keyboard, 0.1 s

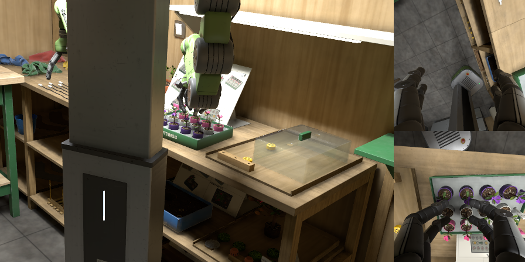R 22 501 1664, 6 100 7, -77 0 64, 37, tips 19 -27 146, 18 26 146, -18 26 146, -18 -27 146. L -480 414 1730, 0 100 0, 93 0 35, 126, tips 18 74 147, 18 -74 147, -18 -74 147, -18 74 147. Base. Camera 1473, 3 33 94, 100 -8 0

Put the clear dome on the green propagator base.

R> d17 r2 s8
